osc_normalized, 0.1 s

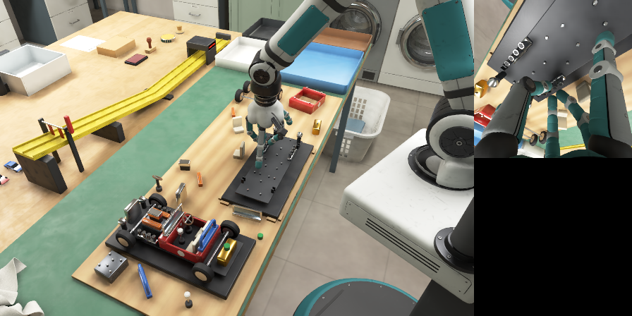R 500 94 77, 8 -14 -99, 95 30 4, 14, tips 0 -17 146, 98 -32 141, 8 10 147, -9 11 146, -94 -30 142. Base. Camera -86 715 730, 57 -50 -65, -66 -75 0

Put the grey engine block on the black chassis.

[-0.010, 0.037, 0.108, 0.014, -0.003, -0.027, 0.56, 0.000, -0.016, 0.001, 0.025, -0.010, -0.021, 0.012, 0.019, 0.000, -0.013, 0.016, 0.000, -0.015, -0.005, -0.008, 0.000, 0.000, 0.000]
